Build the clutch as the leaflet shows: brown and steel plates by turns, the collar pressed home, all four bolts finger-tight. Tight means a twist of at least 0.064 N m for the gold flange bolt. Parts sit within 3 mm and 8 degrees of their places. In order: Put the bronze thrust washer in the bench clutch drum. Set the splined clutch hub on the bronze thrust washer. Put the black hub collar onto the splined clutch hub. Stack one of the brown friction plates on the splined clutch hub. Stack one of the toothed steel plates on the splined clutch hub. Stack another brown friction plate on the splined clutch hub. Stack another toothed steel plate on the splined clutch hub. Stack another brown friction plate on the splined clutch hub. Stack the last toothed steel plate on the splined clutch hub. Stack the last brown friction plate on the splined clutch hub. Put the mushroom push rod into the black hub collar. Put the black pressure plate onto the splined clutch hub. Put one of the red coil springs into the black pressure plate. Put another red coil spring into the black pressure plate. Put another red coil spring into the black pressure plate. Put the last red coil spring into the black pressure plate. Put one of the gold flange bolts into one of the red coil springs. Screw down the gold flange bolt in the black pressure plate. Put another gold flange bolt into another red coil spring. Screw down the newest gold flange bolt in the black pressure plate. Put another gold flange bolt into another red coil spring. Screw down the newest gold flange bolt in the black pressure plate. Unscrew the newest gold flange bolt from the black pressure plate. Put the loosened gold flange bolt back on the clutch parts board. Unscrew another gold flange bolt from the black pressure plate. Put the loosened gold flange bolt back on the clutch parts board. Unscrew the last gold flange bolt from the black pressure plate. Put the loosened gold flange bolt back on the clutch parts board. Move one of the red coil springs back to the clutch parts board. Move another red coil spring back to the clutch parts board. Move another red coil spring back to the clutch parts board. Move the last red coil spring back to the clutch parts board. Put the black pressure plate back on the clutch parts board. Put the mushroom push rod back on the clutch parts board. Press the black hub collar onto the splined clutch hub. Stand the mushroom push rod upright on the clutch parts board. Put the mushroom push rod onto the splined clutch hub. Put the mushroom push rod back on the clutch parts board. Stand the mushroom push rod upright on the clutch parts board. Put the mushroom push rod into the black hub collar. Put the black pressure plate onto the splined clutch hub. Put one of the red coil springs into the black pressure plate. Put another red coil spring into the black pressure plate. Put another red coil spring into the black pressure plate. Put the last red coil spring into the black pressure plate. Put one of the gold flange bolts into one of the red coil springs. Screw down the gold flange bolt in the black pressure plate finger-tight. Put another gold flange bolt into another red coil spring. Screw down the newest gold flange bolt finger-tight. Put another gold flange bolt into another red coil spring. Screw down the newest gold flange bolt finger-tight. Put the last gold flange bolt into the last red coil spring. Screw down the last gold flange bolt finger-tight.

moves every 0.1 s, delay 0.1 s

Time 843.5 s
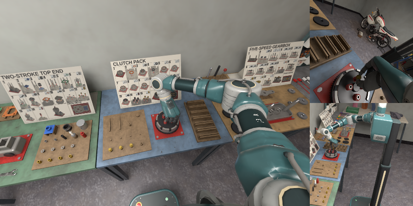C553 R526656340501600500548500412003t515534625i515560626m506544574r490540566l479539559e570580314 E489553

R499500498501514500500t501504499i501494498
R499500499501525501500t501508497i502490496m500500498r500500498l500501499e508502496
R499500499500538501500t502512495i503486495m500500497r500500497l501500497
R499500499500549501500i502487495m500500497r500500497l501501497
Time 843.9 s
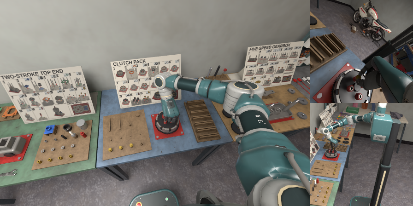C553 R526656340500600500521500402001t514535625i516557626m506544573r490540565l478539558e574582312 E489553

R499500499501554500500m500500497r500500497e530504484
R499500499501555500500m500500497r500500497l501500498
R499500499501555501500i502488496m500500497r500500497l500500498
R499500499501555501500e540498471
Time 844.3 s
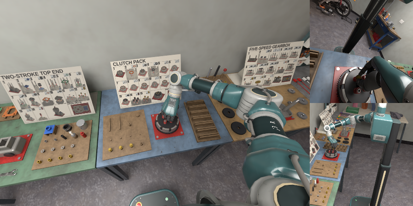C553 R526656340501600500453501412000t514535624i516557625m506544570r490540562l479540556e584583306 E489553

R499500499501555501500i502489496m500500497r500501497l500500498
R499500499501555501500
R499500499501550501500t503512496m500500497r500501497l500501498e530490473
R499500499501543501500
